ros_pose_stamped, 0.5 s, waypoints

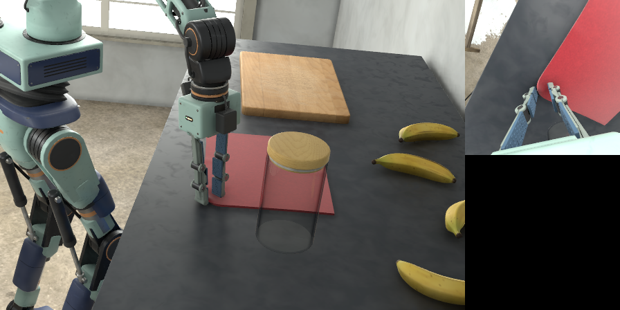R -92 -684 980, 4 -9 -100, 100 -1 4, 29. Camera -900 -1442 1657, 66 58 -48, 70 -71 10
pose: {position: {x: -0.0921, y: -0.6843, z: 0.9795}, orientation: {x: 0.709, y: 0.703, z: -0.019, w: 0.045}}
gripper: {position: 0.0289}

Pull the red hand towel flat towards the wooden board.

pose: {position: {x: -0.0832, y: -0.6843, z: 0.9749}, orientation: {x: 0.710, y: 0.703, z: -0.019, w: 0.043}}
gripper: {position: 0.0110}
